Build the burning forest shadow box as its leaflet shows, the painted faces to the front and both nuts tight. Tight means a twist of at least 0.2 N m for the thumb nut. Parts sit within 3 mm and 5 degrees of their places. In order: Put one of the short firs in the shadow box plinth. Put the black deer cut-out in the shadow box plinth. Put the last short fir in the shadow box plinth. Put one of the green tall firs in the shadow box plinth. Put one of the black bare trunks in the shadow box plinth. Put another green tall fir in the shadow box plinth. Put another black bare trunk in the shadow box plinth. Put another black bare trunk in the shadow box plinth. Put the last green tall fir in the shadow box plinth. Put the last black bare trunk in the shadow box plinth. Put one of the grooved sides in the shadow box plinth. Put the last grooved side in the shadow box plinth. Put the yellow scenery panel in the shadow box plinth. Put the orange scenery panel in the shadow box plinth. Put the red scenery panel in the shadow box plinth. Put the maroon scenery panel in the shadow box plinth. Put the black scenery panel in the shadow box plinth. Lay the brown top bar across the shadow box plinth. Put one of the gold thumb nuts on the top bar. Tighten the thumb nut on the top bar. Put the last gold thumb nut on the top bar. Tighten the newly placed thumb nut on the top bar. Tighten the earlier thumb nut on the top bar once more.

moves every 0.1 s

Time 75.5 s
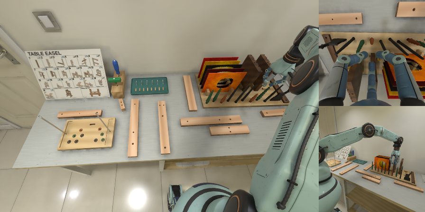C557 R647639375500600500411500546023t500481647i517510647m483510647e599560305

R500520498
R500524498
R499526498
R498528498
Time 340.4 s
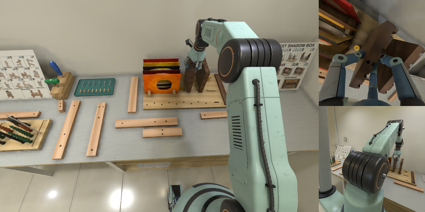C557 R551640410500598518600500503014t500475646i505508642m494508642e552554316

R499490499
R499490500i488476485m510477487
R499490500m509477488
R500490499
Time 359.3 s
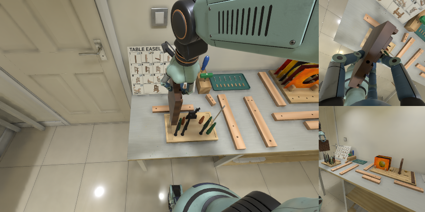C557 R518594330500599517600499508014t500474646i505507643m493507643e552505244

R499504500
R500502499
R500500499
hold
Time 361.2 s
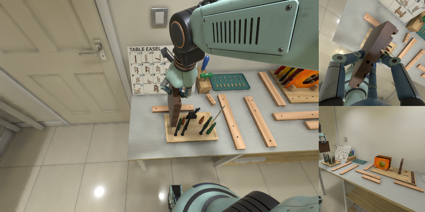C557 R518599329500599517600499508014t500474646i505507643m493507643e552505245

R500504500
R500504500
R500504500
R500504499
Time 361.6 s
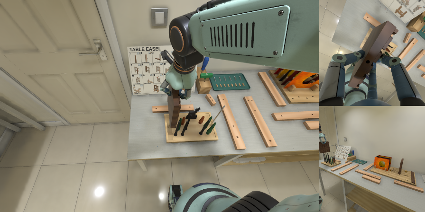C557 R518601330500599517600499508014t500474646i505507643m493507643e551505246

R500505499
R500505499
R500504500
R500504500
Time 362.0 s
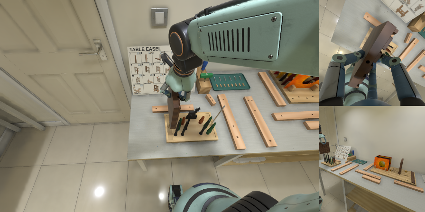C557 R518604329500599517600499508014t500474646i505507643m493507643e551505247

R500504499
R500504499
R500504500
R500504500
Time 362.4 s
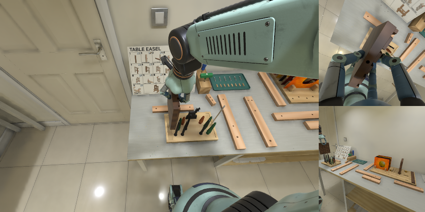C557 R518606329500599517600499508014t500474646i505507643m493507643e550505248

R501504499
R501505499
R501505500
R500504500
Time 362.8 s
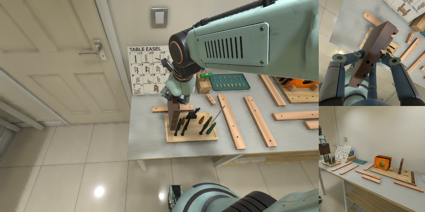C557 R518608329500599517600499508014t500474646i505507643m493507643e550506249

R500504500
R500505500
R500505499
R499504499
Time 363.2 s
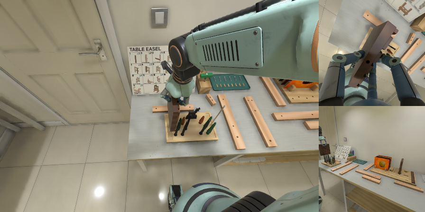C557 R518611329500599517600499508014t500474646i505507643m493507643e550506250

R499504500
R500505500
R500505500
R500505500
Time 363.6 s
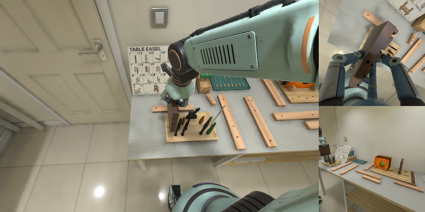C557 R518613329500599517600499508014t500474646i505507643m493507643e549506252

R500505500
R501505500
R501505500
R500505500
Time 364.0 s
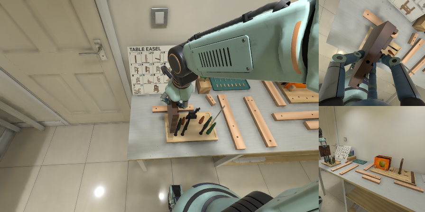C557 R518616330500599517600499508014t500474646i505507643m493507643e548507253

R500504500
R500504499
R500505499
R500505500
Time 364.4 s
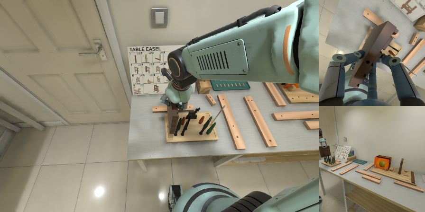C557 R518619329500599517600499508014t500474646i505507643m493507643e548507254

R500505500
R500504499
R500504499
R500504499
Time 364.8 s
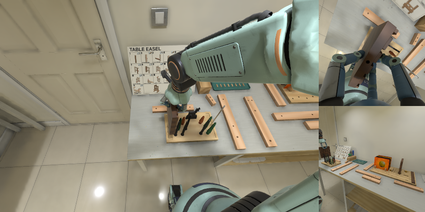C557 R518621329500599517600499508014t500474646i505507643m493507643e547507256

R500505499
R500505500
R500505500
R500504499
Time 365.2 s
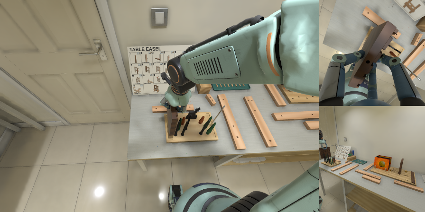C557 R518624329500599517600499508014t500474646i505507643m493507643e546508257

R500504499
R500504499
R500504499
R500504499
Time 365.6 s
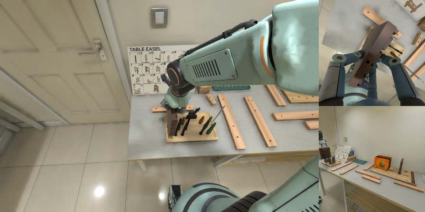C557 R518626329500599517600499507014t500474646i505507643m493507643e546508258

R500504499
R500504499
R501504499
R501505499
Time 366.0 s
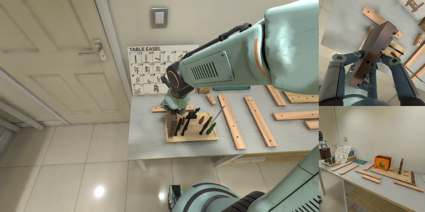C557 R518628329500599517600499507014t500474646i505507643m493507643e545508260

R500505499
R500505499
R500505499
R500505499
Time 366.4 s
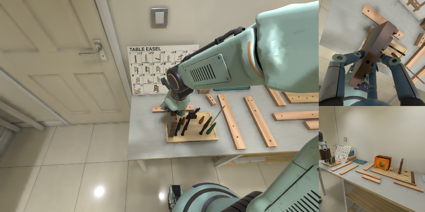C557 R518631329500599517600499508014t500474646i505507643m493507643e545509261

R500505499
R500505499
R500505499
R500505499
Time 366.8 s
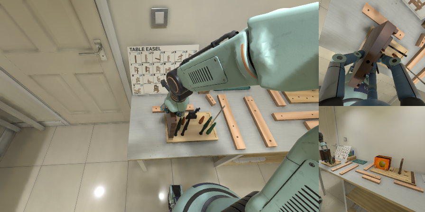C557 R518633329500599517600499508014t500474646i505507643m493507643e544510263

R500505499
R500505499
R500505499
R500505499
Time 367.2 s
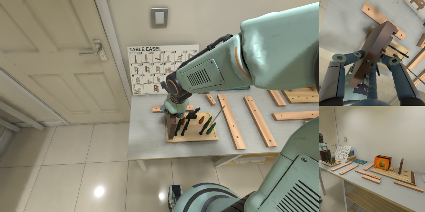C557 R518636329500599517600499508014t500474646i505507643m493507643e543511265

R500505499
R500504500
R500502500
hold
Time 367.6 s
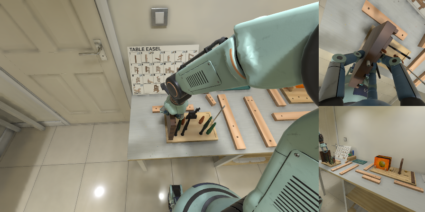C557 R518638329500599517600499508014t500474646i505507643m493507643e542511267

R500499499
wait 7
R500500500
hold
R500501500
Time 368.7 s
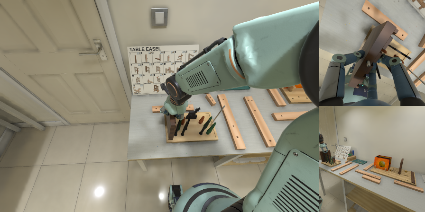C557 R518639329500599517600499508014t500474646i505507643m493507643e542511267

R501502500
R501502501
R500501500
R500501500
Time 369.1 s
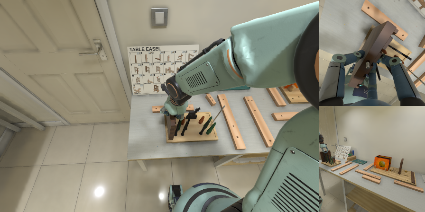C557 R518640330500599517600499508014t500474646i505507643m493507643e542512268

R500502499
R500502500
R500502500
R500502500
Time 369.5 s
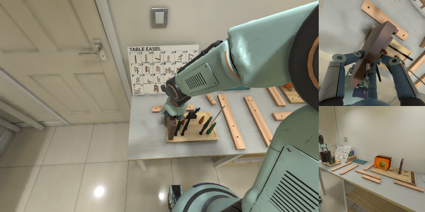C557 R518641330500599517600499508014t500474646i505507643m493507643e542512269

R500501500
R500500500
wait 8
R500501500
hold
R500502500
hold
hold
R501501501t500531484i498480492m502481493
R501500501t500525489i502484496m498485497
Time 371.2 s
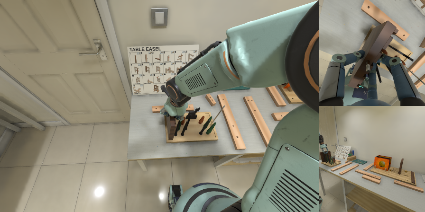C557 R518642330500599517600499508014t500473646i505507643m493507643e541512269

R500499502495500499500t500518493i506489498m495490499
R499498504491500499500t500515495i507492500m493494501
R499498504489500500500t500512496i508495501m493496501
R499498503489500500500t500509498i504498501m496498501
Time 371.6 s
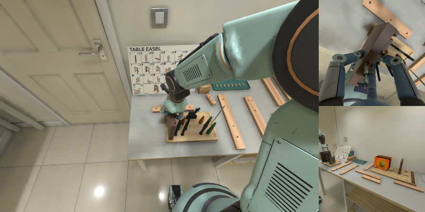C557 R518641330501600506600499508019t500473647i509508644m488508644e541514273

R498498503493500499500t500503499i500498499m501498499
R497498502t500499500i498499499m503500499
R498497501t500496499i500500499m501500498
R499495501t500499499i498498499m503498498
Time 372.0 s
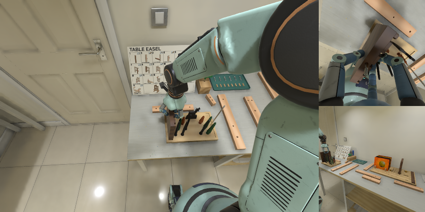C557 R517640331501600500600499508022t500471647i509510644m488510645e540515275

R499492500t500498500i501499499m500499499
R499488500t500494500i508503500m493503500
R499482500t500488500i524510501m479510501
R500476500t500498500i521507502m481507502
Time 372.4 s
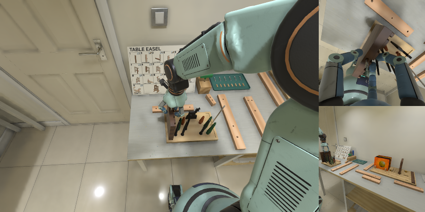C557 R517636331501600500600499508030t500467646i513512644m485511644e541514272

R503470501t500493500i521508502m482509502
R506466504t500497500i510504501m491505501
R511466506501500501500m495503501
R516470508503501501500
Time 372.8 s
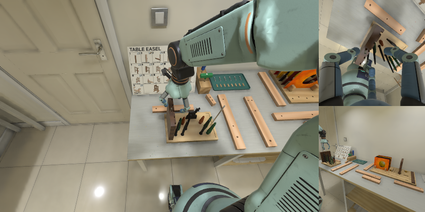C557 R520621332501600501600499508065t500459646i535520646m465520646e545510264

R520473511504502500500
R524476514504501500500
R527478515505501500500
R528479515505502500500
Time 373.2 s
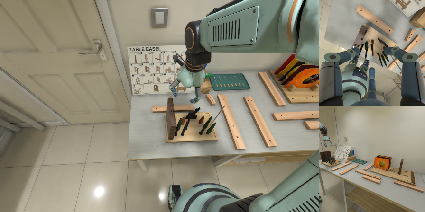C557 R528611337500600507600500506066t500459646i536520646m464521647e549508258

R525481514504502500500
R522483513503501500500
R516488510503500500500
R510493507
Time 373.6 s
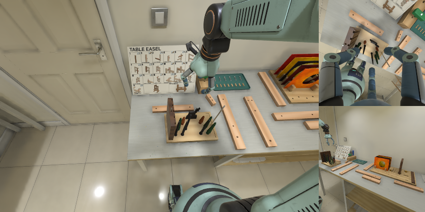C557 R539603344499599513600500504066t500459646i536520646m464521647e551507256

R505497503
hold
hold
hold
B500499500
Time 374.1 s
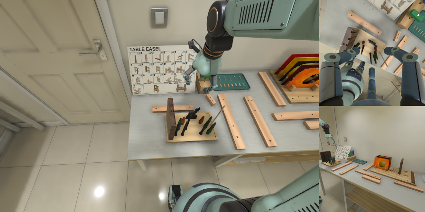C557 R541602344499599513600500504066t500459646i536520646m464521647e551507256

B500498500
B500496500
B501495500
B501494500
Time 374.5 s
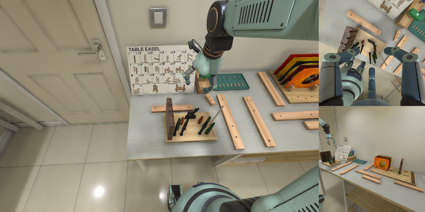C557 R541602344499599513600500504066t500459646i536520646m464521647e551507256

B501492500
B501491500
B501489500
B501488500
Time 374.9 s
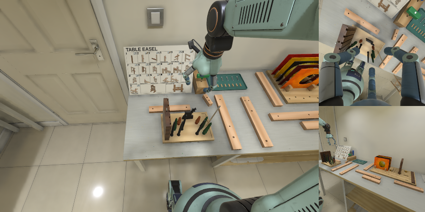C557 R541602344500599513600500504066t500459646i536520646m464521647e551507256

B501486500
B501485500
B501484500
B502483500
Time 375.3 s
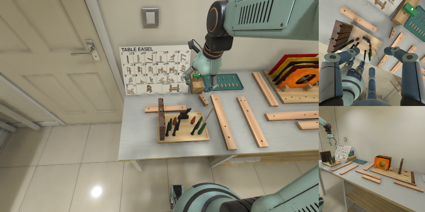C557 R541602344499599513600500504066t500459646i536520646m464521647e550507256

B502481500
B502479500
B502479500
B502478500
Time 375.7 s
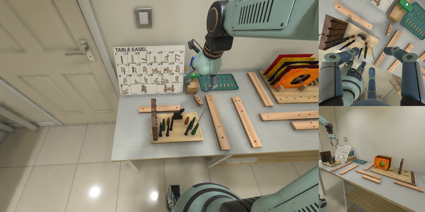C557 R541602344499599513600500504066t500459646i536520646m464521647e551507256

B502476500
B502475500
B502474500
B503472500
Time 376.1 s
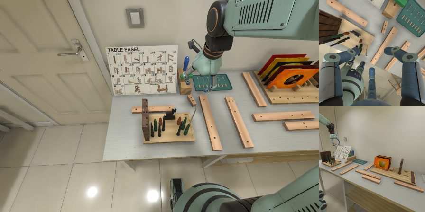C557 R541602344499599513600500504066t500459646i536520646m464521647e550507256

B503472499
B503471499
B503469500
B503468500
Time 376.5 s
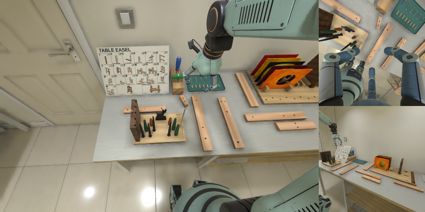C557 R541602344500599513600500504066t500459646i536520646m464521647e550507256

B503468500
B503467500
B503466500
B503465500
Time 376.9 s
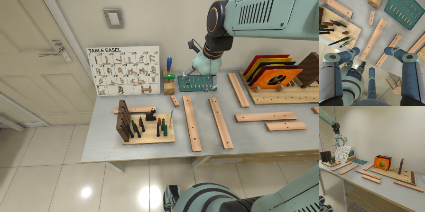C557 R541602344500599513600500504066t500459646i536520646m464521647e552507256

B503465500
B503464500
B503463500
B503463500
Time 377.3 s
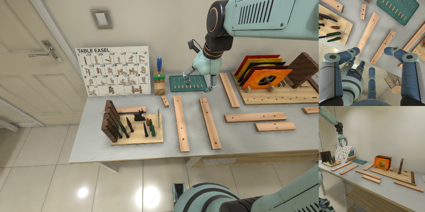C557 R541602344500599513600500504066t500459646i536520646m464521647e549507256

B504462500
B504461500
B504460500
B503460500
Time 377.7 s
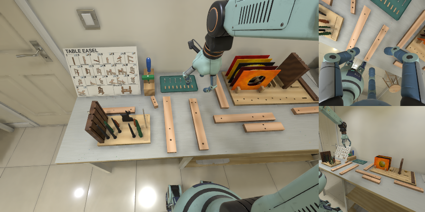C557 R541602344500599513600500504066t500459646i536520646m464521647e551507256

B503460499
B504460499
B504460500
B504459500
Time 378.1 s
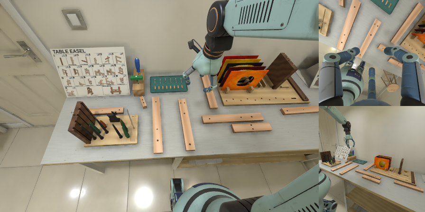C557 R541602344499599513600500504066t500459646i536520646m464521647e549507256

B504459500
B504459500
B504458500
B504458500
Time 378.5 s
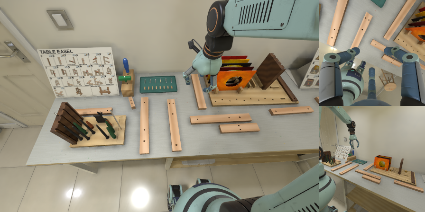C557 R541602344499599513600500504066t500459646i536520646m464521647e549507256

B504459500
B504458500
B503459500
B503459500
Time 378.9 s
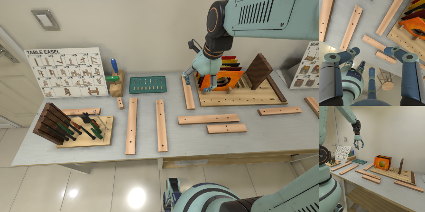C557 R541602344499599513600500504066t500459646i536520646m464521647e549507256

B504460500
B504459500
B504459500
B504461499
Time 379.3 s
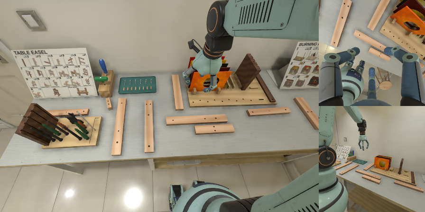C557 R540602344499599513600500504066t500459646i536520646m464521647e549507256

B503461499
B503461500
B504461500
B504461500
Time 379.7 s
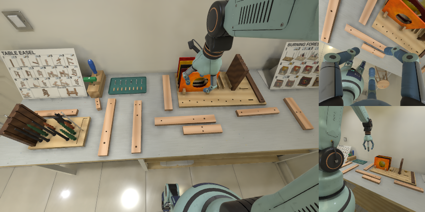C557 R541602344499599513600500504066t500459646i536520646m464521647e549507256

B503463500
B503463500
B503464500
B503465500
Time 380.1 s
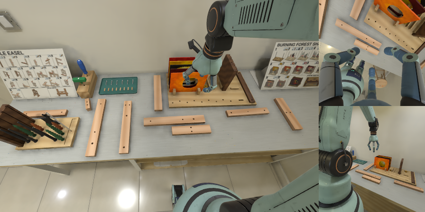C557 R541602344499599513600500504066t500459646i536520646m464521647e549507256

B504465500
B504466500
B503467500
B502468500
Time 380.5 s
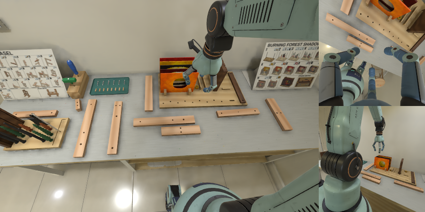C557 R541602344499599513600500504066t500459646i536520646m464521647e549507256

B503470500
B503470500
B503471500
B502472500
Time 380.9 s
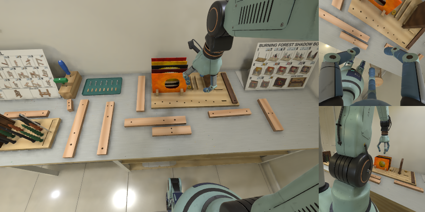C557 R541602344499599513600500504066t500459646i536520646m464521647e550507256

B502473499
B502475499
B502476500
B502477500
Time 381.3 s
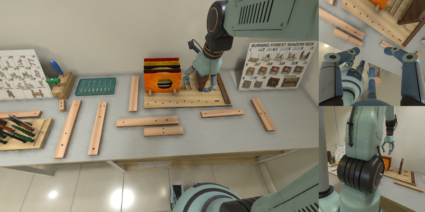C557 R541602344499599513600500504066t500459646i536520646m464521647e551507256

B502478500
B502480500
B502481500
B502482500
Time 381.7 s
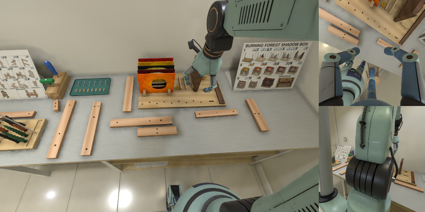C557 R541602344499599513600500504066t500459646i536520646m464521647e550507256

B502483500
B502485500
B501486500
B501487500
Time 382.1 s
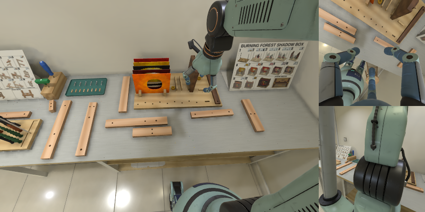C557 R541602344499599513600500504066t500459646i536520646m464521647e551507256

B501488500
B501490500
B501492500
B501493500
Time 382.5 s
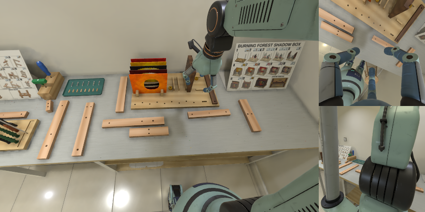C557 R541602344499599513600500504066t500459646i536520646m464521647e551507256

B500495500
B500496500
hold
B500499500
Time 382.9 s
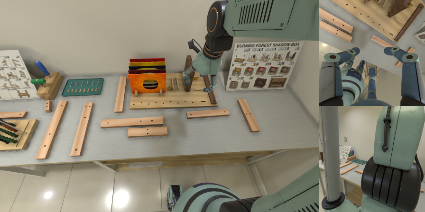C557 R541602344499599513600500504066t500459646i536520646m464521647e551507256

hold
hold
hold
hold
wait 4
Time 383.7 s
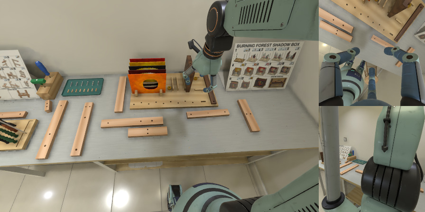C557 R541602344499599513600500504066t500459646i536520646m464521647e551507256

R501501505
R502503510
R503506518
R504508525501500500500t500499500
